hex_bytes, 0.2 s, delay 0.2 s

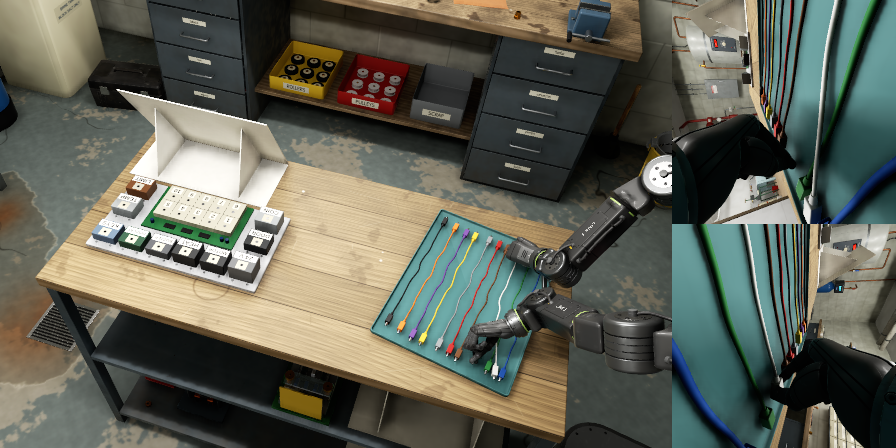R 539 1199 992, 33 71 63, -88 0 47, 1, tips 13 30 104, 13 49 105, 6 38 52, -9 35 47, -18 35 43. L 369 1199 680, -34 71 -62, 88 -1 -48, 0, tips 7 -42 103, 16 -34 102, 5 -37 61, -8 -34 54, -18 -33 49. Base. Camera 1214, 3 74 67, 100 -5 0

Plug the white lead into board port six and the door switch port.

800800800800800800FFF8008008008008008008008008008008008008008008007C87FF7DF7FE839802FFF7FE8318077FD7CC80B800800800800800800800800800800800800
